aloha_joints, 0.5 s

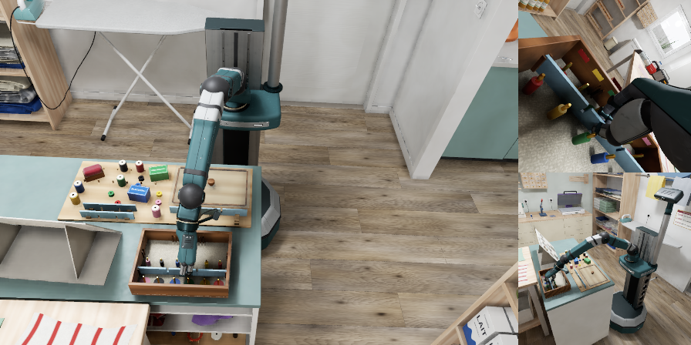R joints 10 56 64 16 -15, 816 -125 38, 12 -18 -98, 99 3 12, 0, tips 16 39 123, 22 51 124, 5 51 125. Torso joints 588. Base. Camera 1416 27 1133, -68 5 -73, 2 100 6
[0.172, 0.970, 1.114, 0.276, -0.257, 0.00, 0.016, 0.039, 0.123, 0.022, 0.051, 0.124, 0.005, 0.051, 0.125, 0.588, 0.000, 0.000, 0.000]

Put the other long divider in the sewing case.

[0.171, 0.970, 1.118, 0.273, -0.255, 0.13, 0.016, 0.031, 0.124, 0.022, 0.060, 0.125, 0.005, 0.062, 0.125, 0.587, 0.000, 0.000, 0.000]
